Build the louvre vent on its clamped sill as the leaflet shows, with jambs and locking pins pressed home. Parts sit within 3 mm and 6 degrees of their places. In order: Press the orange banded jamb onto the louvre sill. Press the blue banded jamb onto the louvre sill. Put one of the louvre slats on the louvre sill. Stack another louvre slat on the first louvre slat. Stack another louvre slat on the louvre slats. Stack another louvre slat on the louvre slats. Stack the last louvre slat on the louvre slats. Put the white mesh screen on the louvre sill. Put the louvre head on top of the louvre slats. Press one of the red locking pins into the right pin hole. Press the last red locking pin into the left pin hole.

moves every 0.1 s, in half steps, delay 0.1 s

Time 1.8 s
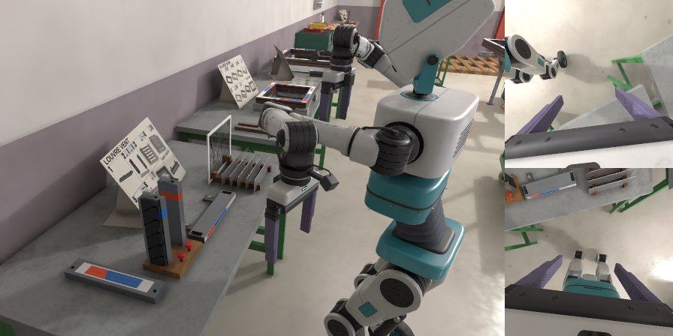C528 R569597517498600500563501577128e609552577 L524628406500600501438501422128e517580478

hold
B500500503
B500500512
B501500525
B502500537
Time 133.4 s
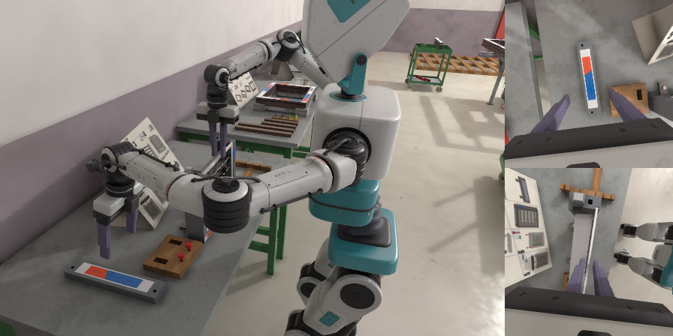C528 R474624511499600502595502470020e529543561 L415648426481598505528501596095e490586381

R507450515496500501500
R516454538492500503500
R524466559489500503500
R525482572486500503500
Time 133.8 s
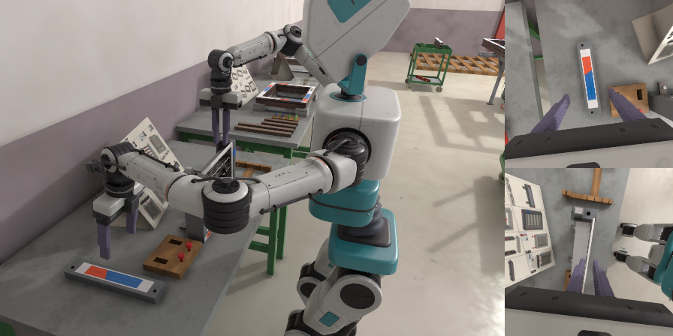C528 R477614519497600497595502470020e537539571 L415648426481598505528501596095e490586381

R527494576485500505500e557506585
R530498576486500503500
R533498576486500503500
R528500577486500503500
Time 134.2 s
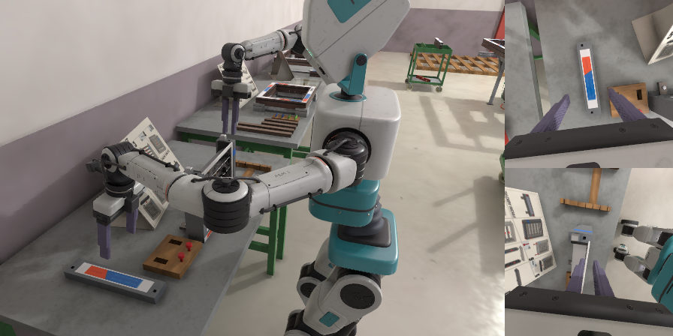C528 R484613535493599485595502470020e550542589 L415648426481598505528501596095e490586381

R528502577486500503500
R531504574486500503500
R530508573485500505500e568536554
R528514574486500506500
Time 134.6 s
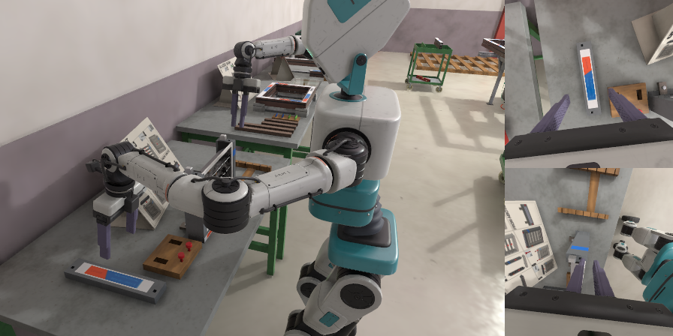C528 R490614552490596474595502469020e564551604 L415648426481598505528501596095e490586381

R525518574487500504500
R527522573486500503500
R525524569486500503500
R524522559489500503500
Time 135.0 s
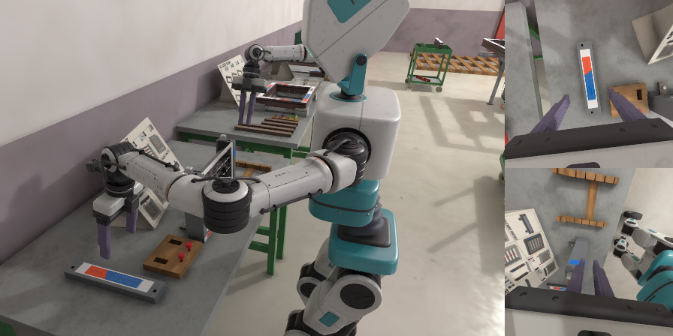C528 R496618568486592463595502469020e577562612 L415648426481598505528501596095e490586381

R519518549492500503500
R516514541493500502500
R515512534494500500500
R510508527496500501500
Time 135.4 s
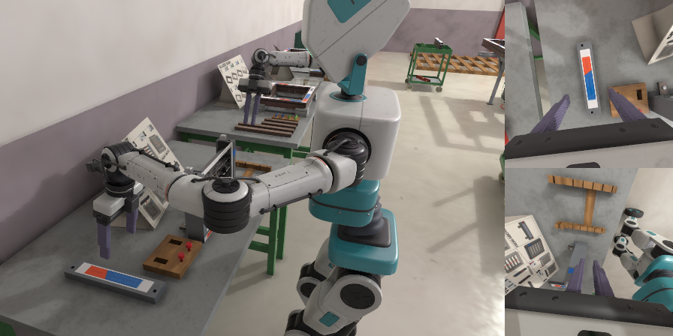C528 R499622576485589458595502469020e583567615 L415648426481598505528501596095e490586381

R506504517
hold
R500500500500500500500
R500500500
Re501492499
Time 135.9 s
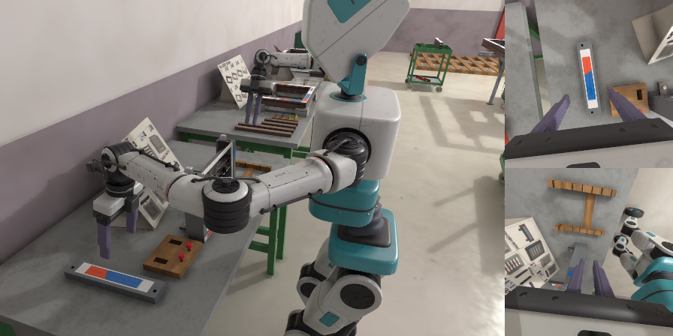C528 R500622579484589456595502469020e585569615 L415648426481598505527501596095e490586381

hold
hold
hold
L499508501
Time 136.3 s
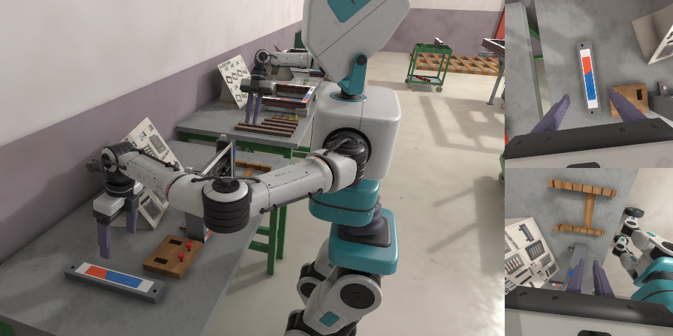C528 R500622579484589456595502469020e585568615 L415648426481598505527501596095e490586381

L494518503
L492528503
L490536504
L486546503
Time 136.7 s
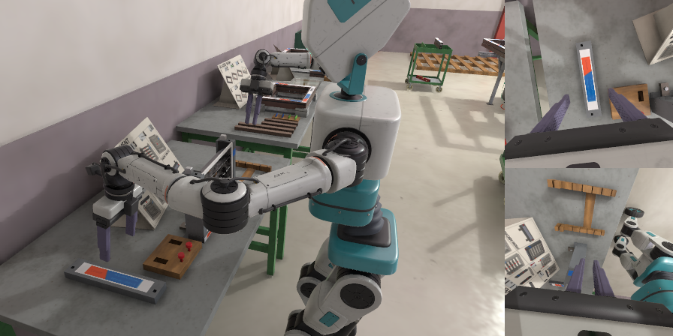C528 R500622579484589456595502469020e585568615 L414653426481598505527501596095e489588382

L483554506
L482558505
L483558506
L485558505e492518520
